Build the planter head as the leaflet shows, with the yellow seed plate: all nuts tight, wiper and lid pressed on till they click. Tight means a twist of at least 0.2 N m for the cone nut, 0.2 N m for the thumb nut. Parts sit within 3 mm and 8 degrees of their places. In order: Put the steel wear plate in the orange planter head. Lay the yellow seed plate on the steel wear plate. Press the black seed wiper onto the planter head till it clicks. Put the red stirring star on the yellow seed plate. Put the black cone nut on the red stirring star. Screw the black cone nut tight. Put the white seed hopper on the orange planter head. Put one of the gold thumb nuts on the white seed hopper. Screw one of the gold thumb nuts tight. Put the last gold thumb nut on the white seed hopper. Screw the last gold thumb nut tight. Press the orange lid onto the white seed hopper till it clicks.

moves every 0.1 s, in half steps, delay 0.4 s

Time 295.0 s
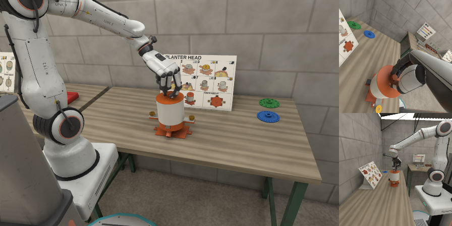C531 R491603466501600501584500446015t521548676i534584677m509584677r485561580l469560572e407500400

hold
hold
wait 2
R500500500
hold
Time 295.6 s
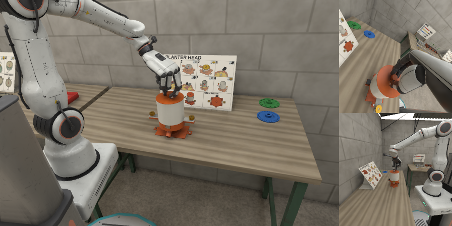C531 R491603466501600501584500446015t521548676i534584677m509584677r485561580l469560572e407500400

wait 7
Rt502519494i498492497m499491496
Rt500503499i500499499m500498499
R500500500499500502500t500499500i500501500m500501500
Rt500499500i500501500m500501500
Rt500499500i500502500m500502500
Rt500498500i500502500m500502500
Rt500493500i500508500m500508500r500498503l501498503
Rt500488500i500512500m500514500r501496505l500498505
Ri500509500m500511500r501496506l501497508
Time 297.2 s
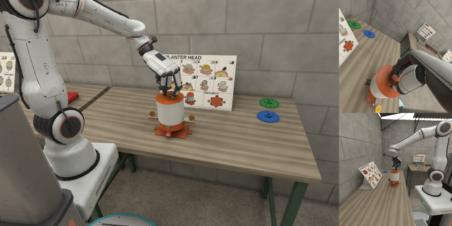C531 R491603466500600500584500446019t521546677i534586678m509586678r485561580l469560572e407500400

Rm500504500r500499508
Rt500499500r500500506l500500504
Rr499501505l500500502
Rr500500503l501500502
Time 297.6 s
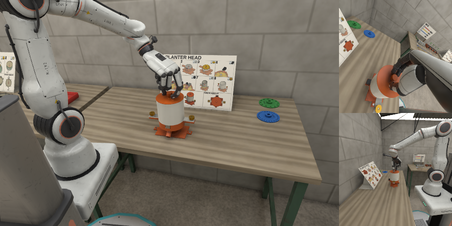C531 R491603466500600501584500446035t521539677i534595678m509595678r486559583l469558575e407500400

Rr500500503l501500502
Rl501500502
Rl500499502
hold
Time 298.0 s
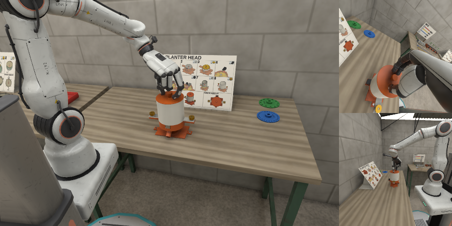C531 R491603466500600501584500446044t521533677i534599678m509599678r486557591l469556582e407500400

hold
R501476498i500501500m500501500
R503450499t500497500i500504500m500503500l501500500
R510426497t500491500i500509500m500509500
R519416494t500497500i500503500m500503500
R526416492t500495500i500505500m500505500
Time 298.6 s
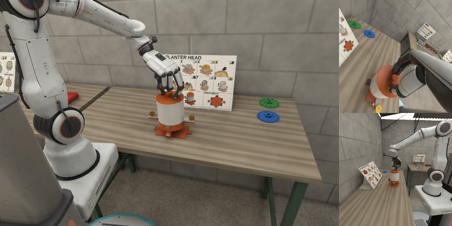C531 R491603466500600501584500446044t521533677i534599678m509599677r486557594l469555585e407500400

R527428490i500502500m500502500
R522446493498500499500t500492500i500508500m500508500
R517462495t500488500i500512500m500512500
R509482499t500484500i500515500m500515500
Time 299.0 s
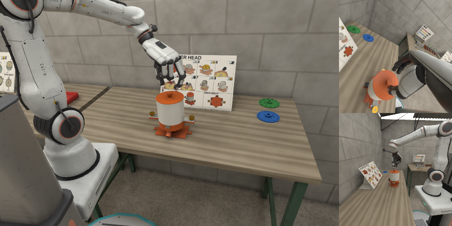C531 R494589465501600501584500446057t521528677i534606678m509606678r486557594l470555585e405500396

Rt500483500i500516500m500516500
Rt500483500i500516500m500516500
R498498499t500483500i500516500m500517500
Rt501485499i500516500m500517500
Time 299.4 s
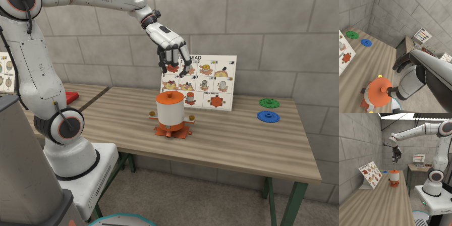C531 R498576464501600501584500446073t521520677i534614678m509614678r486557594l470555585e405500396

Rt501488498i499512499m500513500
hold
hold
hold
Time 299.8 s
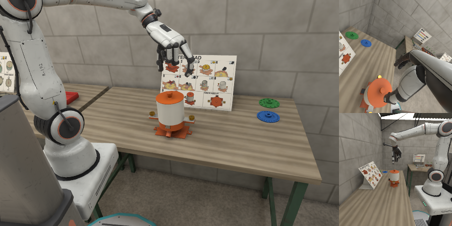C531 R499576464501600500584500446119t521496677i534636678m509636678r486557594l470555585e405500396

hold
hold
hold
hold
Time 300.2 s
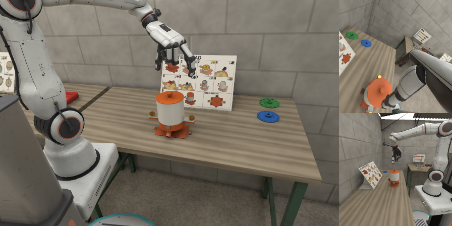C531 R499576464501600500584500446136t522485675i533645678m509649678r486557594l470555585e405500396

hold
hold
hold
hold
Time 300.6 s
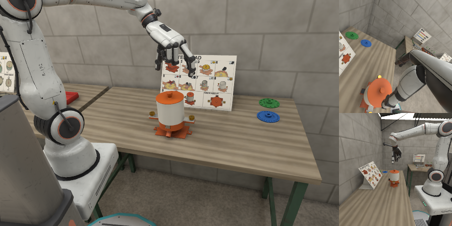C531 R499576464501600500584500446136t522485675i533645678m509649678r486557594l470555585e405500396

hold
hold
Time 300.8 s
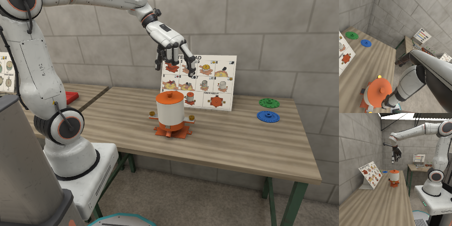C531 R499576464501600500584500446136t522485675i533645678m509649678r486557594l470555585e405500396

hold
hold
hold
hold
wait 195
done
